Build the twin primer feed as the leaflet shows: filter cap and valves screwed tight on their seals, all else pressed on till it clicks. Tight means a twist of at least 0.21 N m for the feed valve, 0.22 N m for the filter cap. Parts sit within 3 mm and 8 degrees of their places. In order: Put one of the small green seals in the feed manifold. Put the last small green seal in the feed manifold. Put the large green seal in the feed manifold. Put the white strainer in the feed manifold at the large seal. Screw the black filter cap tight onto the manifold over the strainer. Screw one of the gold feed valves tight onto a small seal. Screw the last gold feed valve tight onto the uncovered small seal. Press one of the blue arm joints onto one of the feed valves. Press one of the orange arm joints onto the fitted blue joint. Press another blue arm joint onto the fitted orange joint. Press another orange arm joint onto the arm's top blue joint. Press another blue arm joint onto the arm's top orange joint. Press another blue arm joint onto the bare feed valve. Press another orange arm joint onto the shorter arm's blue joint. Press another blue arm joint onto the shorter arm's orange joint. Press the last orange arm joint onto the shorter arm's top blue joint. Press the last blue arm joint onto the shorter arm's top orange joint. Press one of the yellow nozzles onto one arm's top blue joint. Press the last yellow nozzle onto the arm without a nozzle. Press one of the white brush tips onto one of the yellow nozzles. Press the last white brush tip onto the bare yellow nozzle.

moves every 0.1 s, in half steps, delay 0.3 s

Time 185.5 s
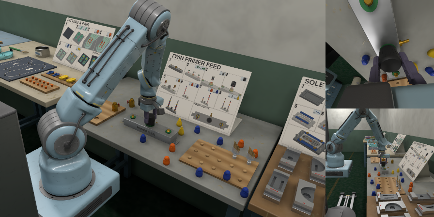C528 R493653499500600500573500569039e491537450

R495502508500540500500
R497502508500538500500
R497502510500538500500
R497502510500538500500
R499502510500540500500
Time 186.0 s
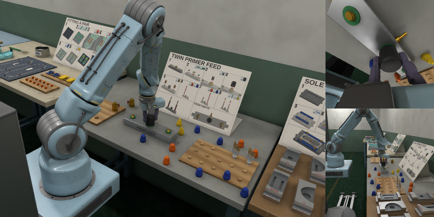C528 R492653500500600500591500541039e488536452

R499502510500540500500
R499502510500538500500
R501502510500538500500
R501502510500538500500
R501502510500538500500
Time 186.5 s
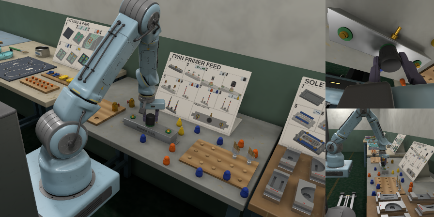C528 R491653502500600500600500502039e484535456

R501502510500538500500
R503500510500540500500
R503502510500540500500
R503502508500538500500
R505502509500538500500
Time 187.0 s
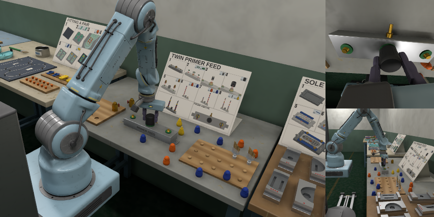C528 R492653504500600500595500469039e481535458

R505502509500538500500
R505502509500538500500
R505502509500540500500
R507502509500540500500
R507502507500538500500
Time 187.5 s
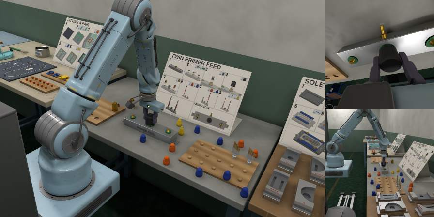C528 R492653505500600500577500437039e479535461

R507502507500538500500
R507502507500538500500
R508502505500538500500
R508502505500540500500
R510502505500540500500
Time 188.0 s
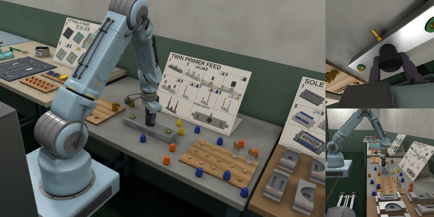C528 R494653507500600500549500413039e476535463

R508502503500538500500
R508502503500538500500
R510502503500540500500
R510502503500540500500
R508502501500538500500
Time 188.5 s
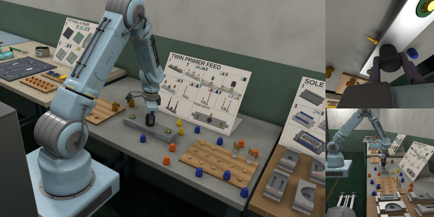C528 R495653507500600500514500401039e473536466

R508502501500538500500
R510502501500540500500
R508502499500540500500
R508502499500540500500
R508502499500538500500
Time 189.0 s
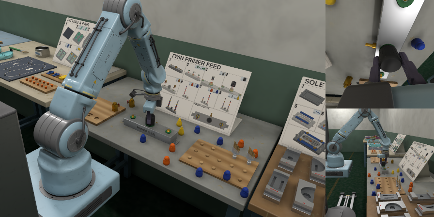C528 R497653507500600500478500403039e471536468

R508502497500538500500
R508502497500540500500
R508502497500540500500
R506502497500538500500
R506502497500538500500
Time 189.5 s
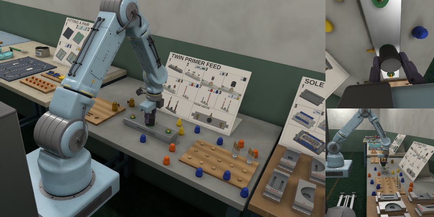C528 R499653507500600500444500417039e468536470

R507502495500540500500
R507502495500540500500
R505502494500538500500
R505502494500538500500
R505502494500540500500
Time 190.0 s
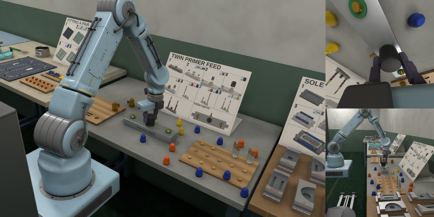C528 R500653505500600500417500444039e466537471

R505504492500540500500
R503502492500540500500
R503502492500540500500
R503502492500540500500
R501502492500540500500
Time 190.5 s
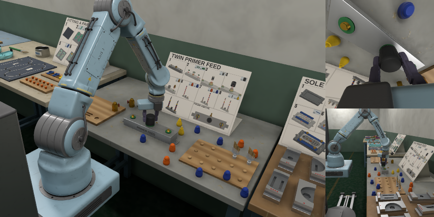C528 R501653504500600500403500477039e463537473

R501502494500538500500
R501502494500538500500
R499502494500538500500
R499502494500538500500
R499502494498540500500
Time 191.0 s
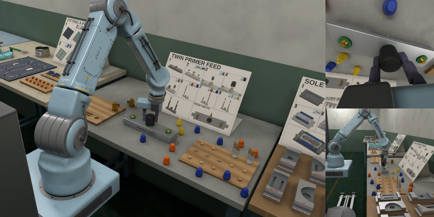C528 R501653502500600500402500518039e459538476

R497502494498540500500
R497502494500540500500
R497502494500534500500
R498502496500522500500
R498502498500514500500
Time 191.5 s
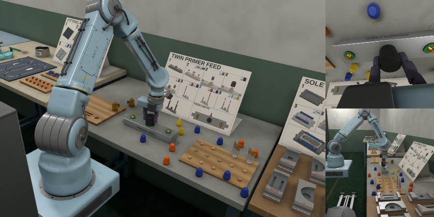C528 R501653500500600500413500549039e456538477

R498502498500512500500
R498502498500512500500
R498502498500512500500
R498502498500510500500
hold
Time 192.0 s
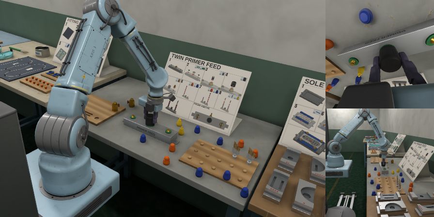C528 R500653500500600500424500565039e453539479

hold
R500502500
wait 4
R500502500500498500514
R500502500500498500513
hold
hold
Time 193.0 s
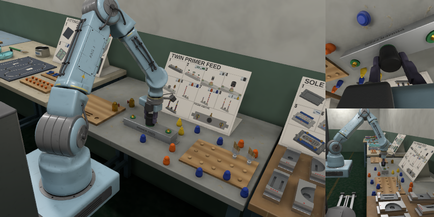C528 R500653499500600500428500569039e452539479

hold
R502500500500494500500
R506500499498484500500
R510500499500474498500
R510500503500466500500
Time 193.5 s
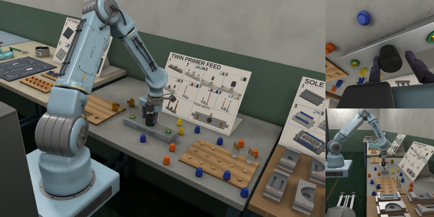C528 R500654499500600500427500568052e453539479

R508500505500462500500
R505500509500462500500
R503500508500462500500
R503500508500462500500
R503500508500462500500
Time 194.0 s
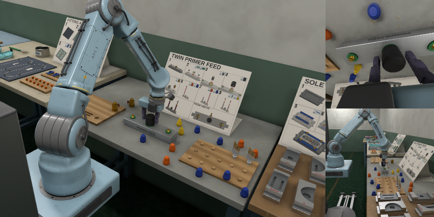C528 R502654500500600500412500548052e456539478

R501500508500462500500
R501500508500462500500
R501500508500462500500
R501500508500462500500
R499500508500462500500
